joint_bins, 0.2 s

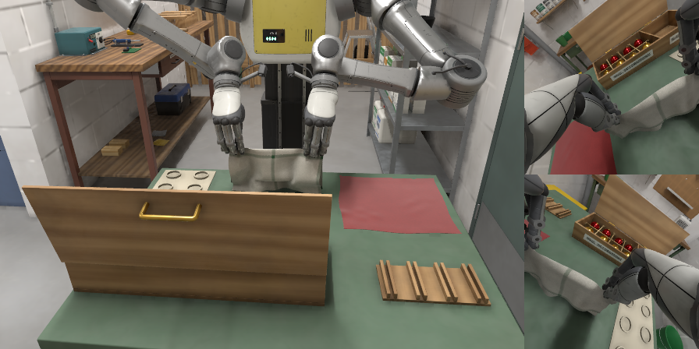R joints 91 53 -120 138 22 -69 130, 513 -104 127, 0 8 -100, 100 1 0, 0, tips 17 43 135, 26 53 135, 7 53 136, -11 52 132. L joints 46 42 -68 136 21 -97 91, 513 74 126, 0 -8 -100, -100 0 0, 0, tips 17 -41 135, 26 -52 135, 8 -55 137, -11 -52 132. Torso joints 786. Base. Camera 1416 73 539, -88 -12 -47, -11 99 -3

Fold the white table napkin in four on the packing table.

125 127 128 132 125 123 130 1 128 128 128 128 128 128 128 128 128 128 128 128 126 128 126 131 124 126 130 0 128 128 128 128 128 128 128 128 128 128 128 128 128 128 128 128
